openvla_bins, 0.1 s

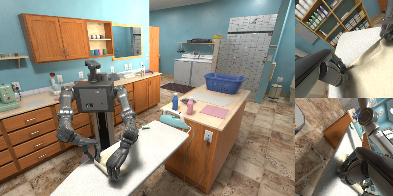R -338 383 973, 29 96 5, 73 -25 64, 0, tips 19 45 148, 25 66 149, 5 61 151, -15 58 145, -33 60 130. L -177 432 844, 3 98 21, 65 -18 73, 0, tips 20 -46 148, 25 -67 149, 5 -60 151, -15 -58 145, -32 -60 130. Camera 1611, -1 -93 -36

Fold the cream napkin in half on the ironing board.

128 128 128 128 128 128 1 128 126 128 128 131 128 127 131 128 128 131 128 128 131 128 128 128 128 128 128 128 0 127 131 128 128 126 128 128 124 128 127 125 129 127 125 129
